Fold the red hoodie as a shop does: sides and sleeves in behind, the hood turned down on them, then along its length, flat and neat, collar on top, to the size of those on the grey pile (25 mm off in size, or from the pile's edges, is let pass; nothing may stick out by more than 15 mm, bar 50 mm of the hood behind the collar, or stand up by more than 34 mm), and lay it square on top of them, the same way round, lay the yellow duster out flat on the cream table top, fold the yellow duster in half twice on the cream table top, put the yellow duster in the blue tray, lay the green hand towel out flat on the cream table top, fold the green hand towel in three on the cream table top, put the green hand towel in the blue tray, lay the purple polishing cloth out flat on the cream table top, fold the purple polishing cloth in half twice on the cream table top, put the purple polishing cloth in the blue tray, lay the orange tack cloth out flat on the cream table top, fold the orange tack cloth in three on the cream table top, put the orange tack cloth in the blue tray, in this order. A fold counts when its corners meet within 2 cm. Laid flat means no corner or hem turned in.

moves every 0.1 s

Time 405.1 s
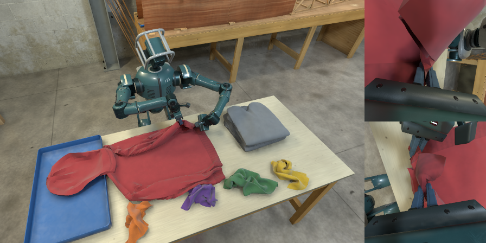C544 R500759512526596508530500405009e412715493 L524779524450574545486442580008e579734569

R497521502500498500500
R498525497
R498523496
R499519495
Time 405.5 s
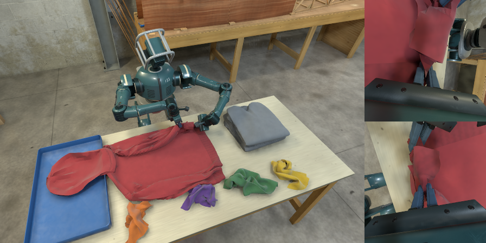C544 R498769512526596509531500405009e410720492 L524779524450574545486442580008e579734569

R501515494
R502513494
R501512495
R500507497
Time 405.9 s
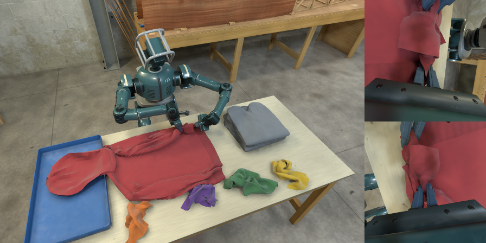C544 R499775509526596509531500405009e410724492 L524779524450574545486442580008e579734569

hold
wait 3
R500501500
R501505500500500500500
R502509500500501500516
